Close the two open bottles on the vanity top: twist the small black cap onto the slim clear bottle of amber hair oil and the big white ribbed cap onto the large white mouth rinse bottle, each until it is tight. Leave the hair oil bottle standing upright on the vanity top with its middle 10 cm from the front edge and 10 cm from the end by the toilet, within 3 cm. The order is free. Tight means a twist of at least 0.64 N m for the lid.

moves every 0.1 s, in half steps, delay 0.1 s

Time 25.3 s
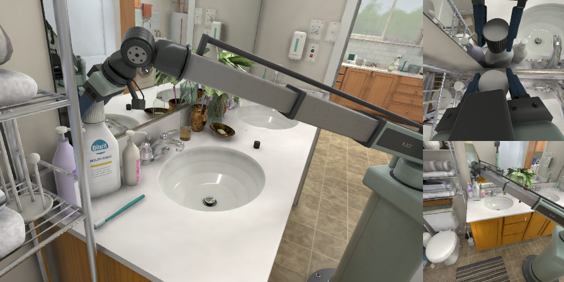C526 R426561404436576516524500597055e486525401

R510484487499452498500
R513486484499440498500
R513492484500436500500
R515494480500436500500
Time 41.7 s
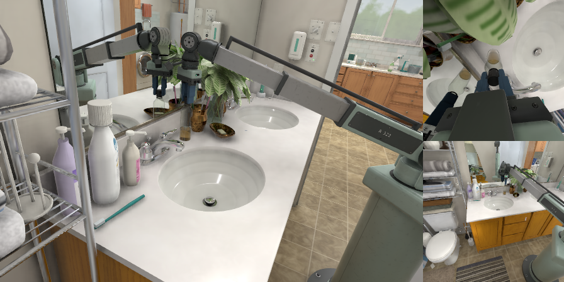C526 R483578501500600500568500427024e506528497

hold
hold
hold
hold
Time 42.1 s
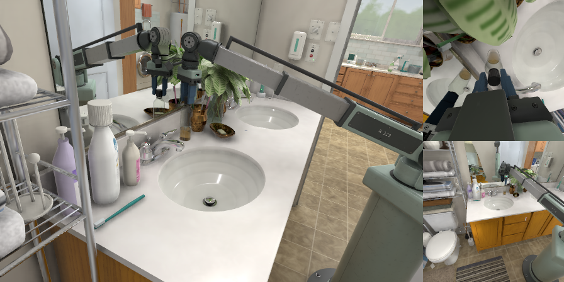C526 R483578501500600500568500427035e506528497

R500500500500496500500
R500500500500478500500
R500500500500452500500
R500500500500420500500
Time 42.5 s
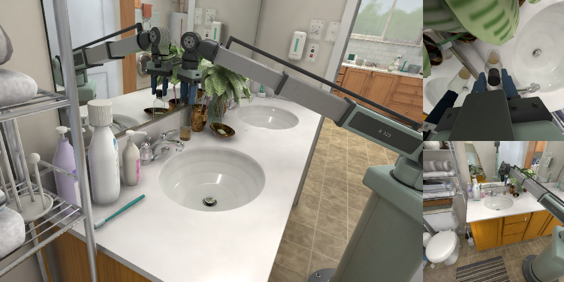C526 R483578501500600500572500431035e506528497

R500500500500398500500
R500500500500388500500
R500500500500384500500
R500500500500384500500
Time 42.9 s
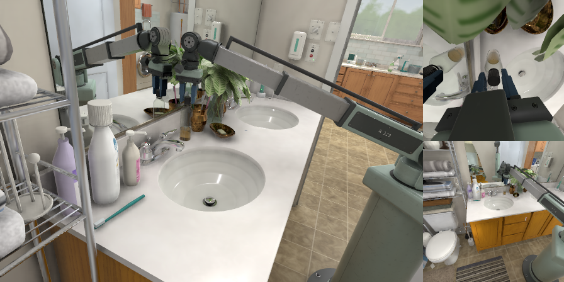C526 R483578501500600500600500491035e506528497

R500500500500382500500
R500500500500384500500
R500500500500386500500
R500500500500384500500
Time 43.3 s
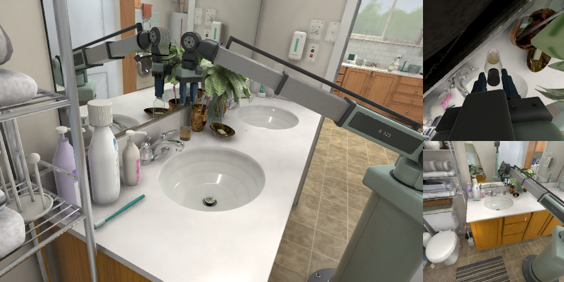C526 R483578502500600500573500568035e506528497

R500500500500388500500
R500500500500406500500
R500500500500434500465
R500500500500462500500
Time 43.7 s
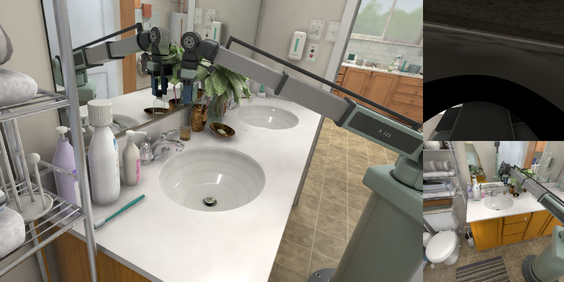C526 R483578502500600500505500600035e506528498

hold
hold
hold
hold
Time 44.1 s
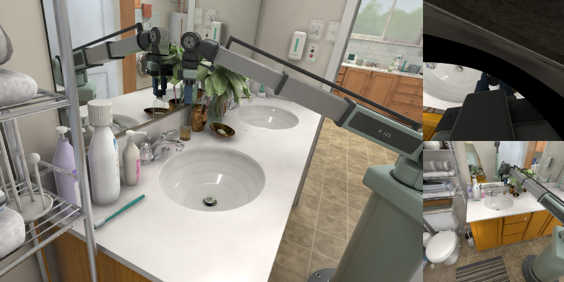C526 R483578502500600500488500599025e506528498

R500500500500504500500
R500504500500518500500
R500506500500536500500
R500510500500558500500
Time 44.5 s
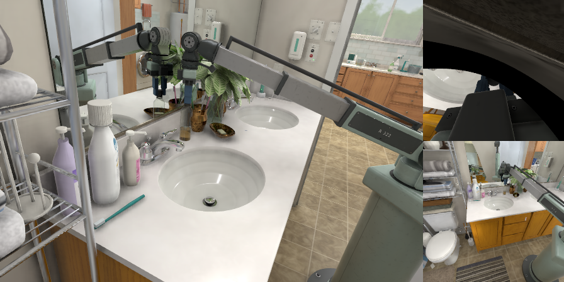C526 R483578502500600500493500600025e506528498

R500516500500576500500
R500520500500588500500
R500524500499588498500
R500528500499588498500
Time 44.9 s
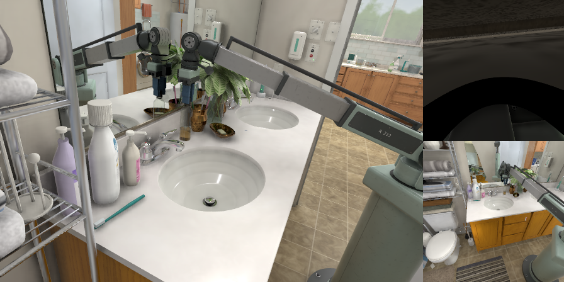C526 R483579501499600500542500591025e506528497

R500532500500588500500
R500536500500588500500
R498540501499588498500
R498540501499590498500
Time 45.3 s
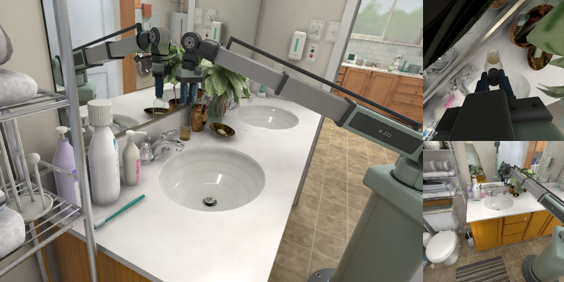C526 R483579501499600500587501549025e506529497

R500540500500590500500
R500540500500588500500
R500540500500588500500
R498540501499588498500
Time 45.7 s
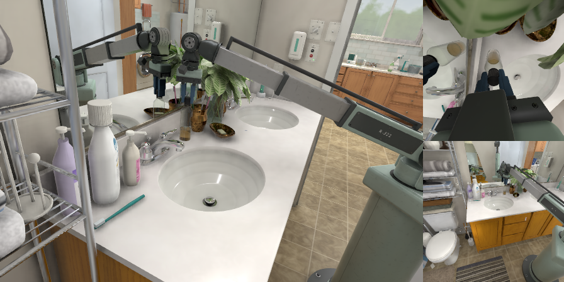C526 R483579501499600500599501488025e506529497

R500538500499586498500
R500538500500572500500
R500538500500554500500
R500538500499530498500
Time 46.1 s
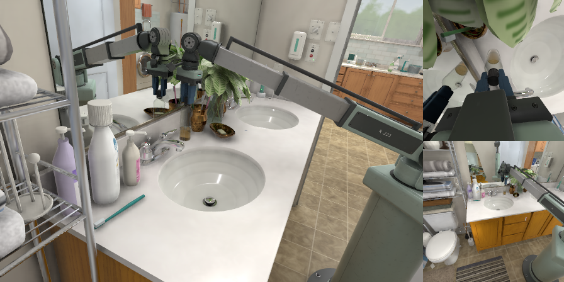C526 R483579502499600500577501436025e506529497

hold
hold
R503510495
R507482484
